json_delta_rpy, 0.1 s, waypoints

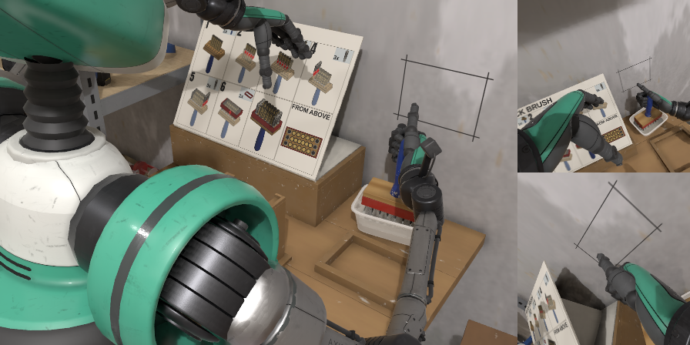R 669 -98 211, 21 98 5, 97 -22 9, 0, tips 65 95 80, 22 44 67, 5 43 69, -11 41 69, -28 43 69. L 529 35 357, 18 -35 -92, -98 1 -20, 96, tips 15 12 123, 21 -104 125, 4 -106 126, -12 -107 122, -28 -105 102. Base. Camera -203 -494 692, 66 54 -53, 63 -78 -1

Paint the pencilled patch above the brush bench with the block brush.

{"right": {"position": {"x": 7.5, "y": -0.3, "z": 0.5}, "rotation": {"roll": -0.6, "pitch": -0.1, "yaw": 0.1}, "thumb": {"thumb_x": -1.6, "thumb_y": 1.0, "thumb_z": 0.0}, "index": {"index_x": 0.0, "index_y": 0.3, "index_z": -1.6}, "middle": {"middle_x": 0.0, "middle_y": 0.0, "middle_z": -2.9}, "ring": {"ring_x": 0.0, "ring_y": 0.0, "ring_z": -2.9}, "little": {"little_x": 0.0, "little_y": 0.1, "little_z": -0.7}}, "left": {"position": {"x": -0.2, "y": -0.3, "z": 0.5}, "rotation": {"roll": -0.3, "pitch": 0.3, "yaw": 0.0}, "thumb": {"thumb_x": 0.1, "thumb_y": -0.2, "thumb_z": -0.5}, "index": {"index_x": 0.3, "index_y": -1.6, "index_z": -0.6}, "middle": {"middle_x": 0.0, "middle_y": 0.3, "middle_z": -0.1}, "ring": {"ring_x": -0.1, "ring_y": 0.3, "ring_z": 0.1}, "little": {"little_x": -0.3, "little_y": 0.3, "little_z": 0.1}}, "base": {"forward": 0.5, "left": 0.0, "turn_left": 0.0}}
